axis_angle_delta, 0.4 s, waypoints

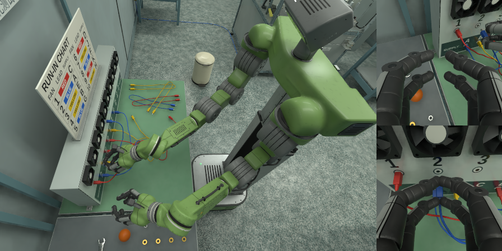R 700 167 163, 79 -2 -61, -2 -100 0, 0, tips 18 -4 145, 18 5 145, -18 8 146, -18 -7 146. L 619 348 217, 78 -28 -56, -34 -94 0, 15, tips 18 16 146, 18 -16 147, -18 -16 147, -18 16 146. Base. Camera 473 497 941, -13 -55 -82, -99 7 11

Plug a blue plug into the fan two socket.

right position: 1.8 0.0 0.1; rotation: 0.22 0.54 0.81 0.9; thumb: 0.0 0.0 -0.1; index: 0.0 -0.4 -0.2; middle: 0.0 -0.7 -0.3; ring: 0.0 0.7 -0.3
left position: 0.0 0.0 0.0; rotation: -1.00 -0.08 0.06 0.1; gripper: 1.5; thumb: 0.0 0.0 0.1; index: 0.0 0.0 0.0; middle: 0.0 0.0 0.0; ring: 0.0 0.0 0.0
base: 0.0 0.0 0.0
